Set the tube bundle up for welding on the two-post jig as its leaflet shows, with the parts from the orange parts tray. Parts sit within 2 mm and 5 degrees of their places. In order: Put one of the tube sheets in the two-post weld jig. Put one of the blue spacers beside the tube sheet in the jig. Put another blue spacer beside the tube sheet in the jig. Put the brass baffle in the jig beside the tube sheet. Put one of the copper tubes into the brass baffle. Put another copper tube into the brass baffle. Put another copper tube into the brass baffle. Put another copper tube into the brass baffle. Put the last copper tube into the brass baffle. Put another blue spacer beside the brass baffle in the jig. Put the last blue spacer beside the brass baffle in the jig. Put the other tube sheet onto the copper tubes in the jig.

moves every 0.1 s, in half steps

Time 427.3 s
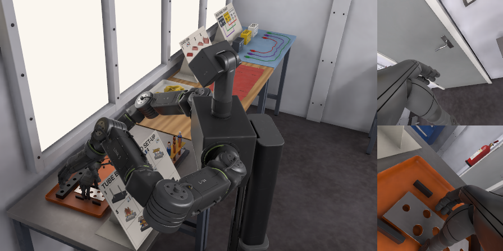C532 R406802582498600496462496408058t513494605i520564605m505565605r492534556l482533550e468714627 L429694476500600501599500511081t513510603i518411604m503410605r489410602l476412586e495660417

Ri500488500m500488500
Ri500494500m500493500
Rt500506501i499500499m500501499r500500499l500500499
Rt500512502i499500498m500501498r500500497l500500498
Rt500515503i499498499m500500499
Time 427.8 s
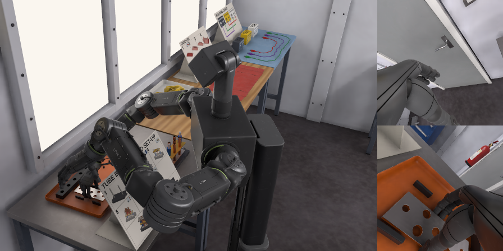C532 R406802582498600496462495408052t513494604i520558605m505559605r492534555l482533549e468714627 L429694476500600501599500511081t513510603i518411604m503410605r489410602l476412586e495660417

Rm500497499l501500498
Rt500513502i500495499m500496499r500500498l501500498
Ri500494499m500495499r500500498
Rr500500498l500500498
Rm500496499r500500498l500500498
Ri499495499r500500498
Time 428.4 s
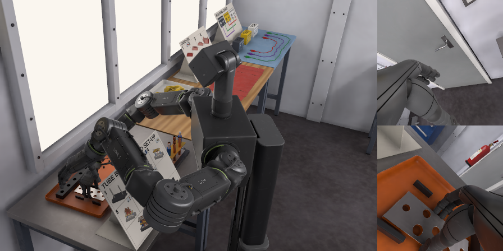C532 R406802582498600496462496408050t513495605i520558605m505558605r492534550l483533545e468714627 L429694476500600501599500511081t513510603i518411604m503410605r489410602l476412586e495660417

hold
Rr500501498l500501498
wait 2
R503506500500500500500
R501506499504500499500r499501499l500501499
hold
R503508497506500497500
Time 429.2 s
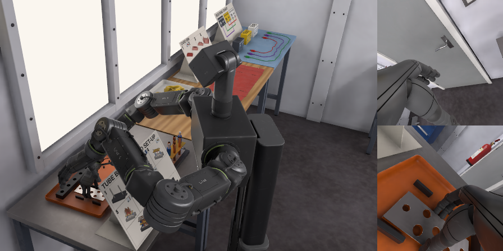C532 R406802582499600498462497408049t513495605i520557605m506558604r491535548l482535543e467713626 L429694476500600501599500511081t513510603i518411604m503410605r489410602l476412586e495660417

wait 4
Rt501516501i500495499m499496499r500501500
Rt501526501i499491498m499492498l500500501
Rt501530500i499489497m499491497
Rm500490497
hold
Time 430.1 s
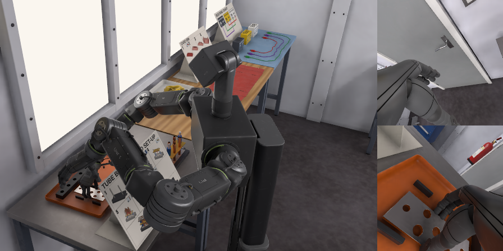C532 R406802581500600499462499408047t513497605i520557605m505557604r491536548l482535543e467713626 L429694477500600501599500511081t513510603i518411604m503410605r489410602l476412586e495660417

Ri499488497r500500499l500500499
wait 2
R503506500503498500500
R503506500504498499500
R503506500507498499500
R503506500509500497500
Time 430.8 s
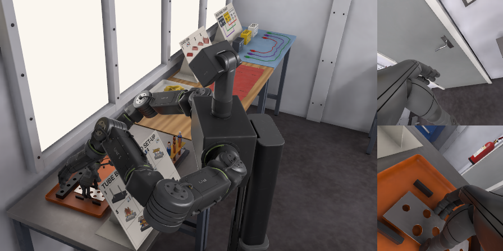C532 R406802581500600500462500407046t513498605i520557605m505557604r491536547l481535542e466712626 L429694477500600501599500511081t513510603i518411604m503410605r489410602l476412586e495660417

R503506500510500496500
R503506500510500496500
R503506500510500496500
R503506500510500496500
R503506500510500496500
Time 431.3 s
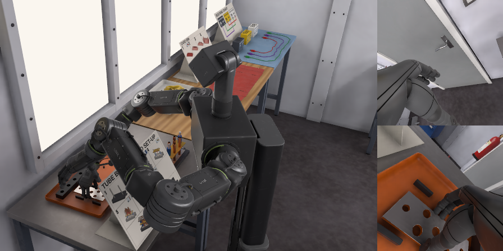C532 R406802581502600505462505408046t513498605i520557605m505557604r491536547l481535542e464710625 L429694476500600501599500511081t513510603i518411604m503410605r489410602l476412586e495660417

R503506500
R503506500506498497500
Rt501526498i498489497m499491496
hold
hold
R504500502t501519499i499492498m500494498
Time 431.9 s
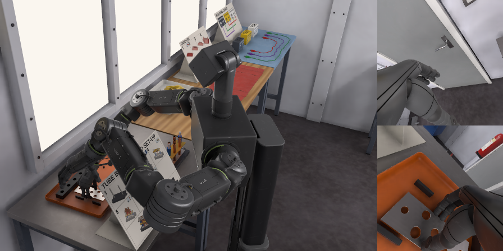C532 R406801581503600509463509408039t513503605i519555604m504554603r491536547l481535542e463709623 L429694476500600501599500511081t513510603i518411604m503410605r489410602l476412586e495660417

R504496502t500507501i500497500m500498500
R504494502t500499500i501500500m500501500
R503494503499500501500t500498500i500501500m500501500
R504494504494500503500t500497500i500502500m500502500
Rt500496500i500503500m500503500
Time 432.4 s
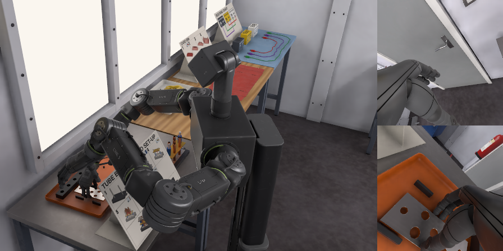C532 R406801581503600508463508408042t512501606i520556605m505556604r491536547l481535542e463708624 L429694477500600501599500511081t513510603i518411604m503410605r489410602l476412586e495660417

R506496503494500503500t500493499i500508500m500508500r500499501l500500501
R504496502494500503500t500492498i500519500m500519501l501498502
R506496503493500504500t500493498i500524500m501525501r500498505l500499504
R504498504491500503500t500495498i500519500r500499504l501498504
R506500506491500503500t500496499i500510500l501499505
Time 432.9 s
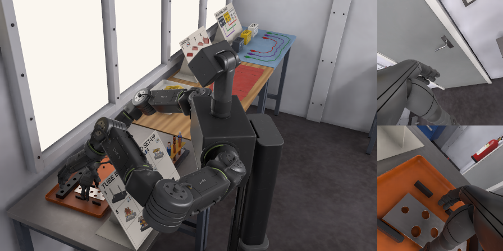C532 R407800582501600503463503407078t512492603i520582605m505582605r491534551l482533546e466709627 L429694477500600501599500511081t513510603i518411604m503410605r489410602l476412586e495660417

R504502504491500503500r500500502l501500503
R504502504491500503500i500501500l500501502
R503502503493500504500t501501500r500500502l500500501
R503504503493500504500t501502501l500500501
R503506500493500504500t500503501r500500502
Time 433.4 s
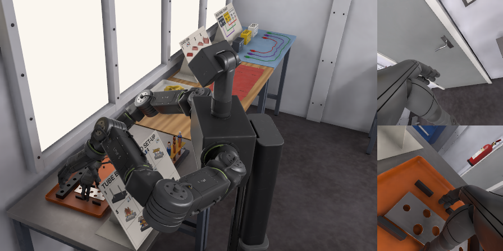C532 R407801583499600497463497407080t513491604i520584605m506583605r491534554l482533549e468712628 L429694477500600501599500511081t513510603i518411604m503410605r489410602l476412586e495660417

R503506500t500504501r500500502
R501506499
hold
Rt500503501
Rt500504501
